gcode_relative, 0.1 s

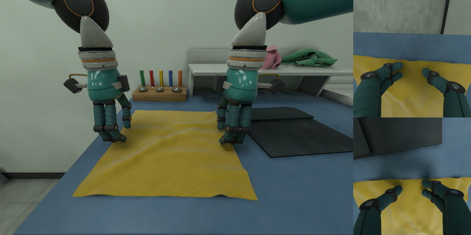R 430 -119 874, -3 3 -100, -100 3 3, 40, tips 0 -29 146, 12 28 146, -12 28 147. L 439 139 872, -3 -4 -100, 100 -3 -3, 40, tips 0 29 145, 12 -27 146, -12 -28 146. Base. Head 0 31. Camera 198 0 1056, 85 0 -52, 0 -100 0

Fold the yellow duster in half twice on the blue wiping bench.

T1 G91 G1 X-0.3 Y0.1 Z-3.7 A0.0 B0.0 C0.0 S39.9
T2 G91 G1 X0.1 Y0.2 Z-2.2 A0.0 B0.0 C0.0 S40.1
